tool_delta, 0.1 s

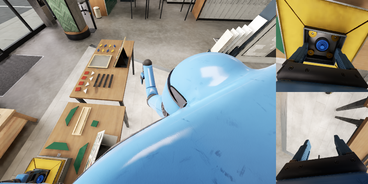R 77 730 603, 0 100 -1, -90 0 -43, 74. L -679 829 -159, -1 100 1, -8 1 -100, 84. Base. Camera 942, 0 84 54, 100 0 0

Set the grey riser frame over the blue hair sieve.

R500500500 L500500504500500500504 B500500500
